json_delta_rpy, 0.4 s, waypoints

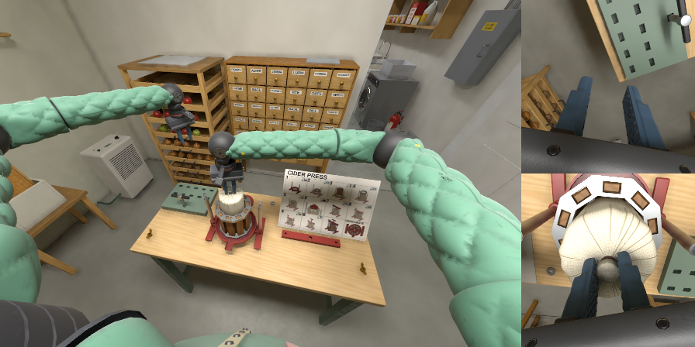R 581 216 293, -1 0 -100, -32 95 0, 20. L 819 506 352, 0 0 -100, -81 58 0, 32. Camera 149 22 802, 73 12 -67, 17 -99 0

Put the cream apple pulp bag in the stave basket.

{"right": {"position": {"x": 0.6, "y": -0.4, "z": -58.4}, "rotation": {"roll": -0.1, "pitch": 0.1, "yaw": 0.0}, "grip": 0.00}, "left": {"position": {"x": 0.3, "y": -0.3, "z": 0.0}}}
